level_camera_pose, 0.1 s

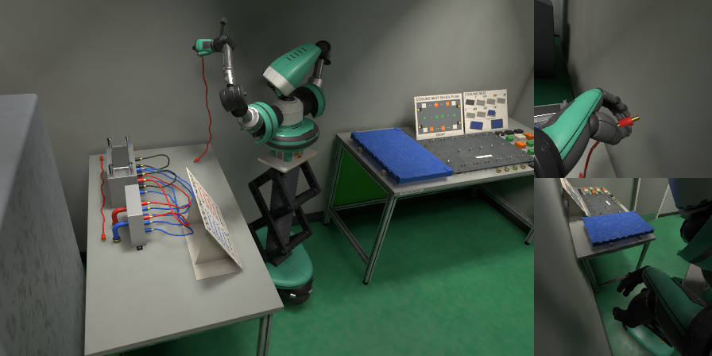R 182 953 2231, 9 87 48, 90 13 -40, 29, tips 15 25 124, 24 69 125, 6 68 125, -10 40 66, -21 39 59. L -269 592 1967, -14 51 85, 99 5 13, 13, tips 15 -33 125, 24 -60 125, 6 -62 125, -10 -43 56, -22 -42 51. Base. Camera 2093, 4 56 83, 100 -8 0
R546738808509587548590513460029t500500500i500500500m500500500r500500500l500500500 L433648742486551585599505513013t500500500i500500500m500500500r500500500l500500500 B500500500

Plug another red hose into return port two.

R545738808509587548590513460029i500501500 L433651737482558579598505519000t503481494i498509496m500509496
